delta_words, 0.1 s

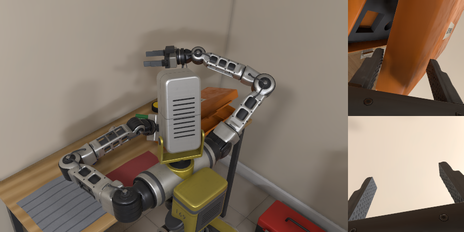R -62 802 1409, -99 14 2, -4 -10 -99, 90. L 48 1088 1312, 69 47 56, 2 -78 63, 62. Base. Camera 1208, 4 61 79, 100 -6 0

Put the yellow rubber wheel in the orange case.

R left 8 up 4 away 25 tipnear 25 cw 7 tipleft 7 L up 1 tipaway 0 close 1 B500500500
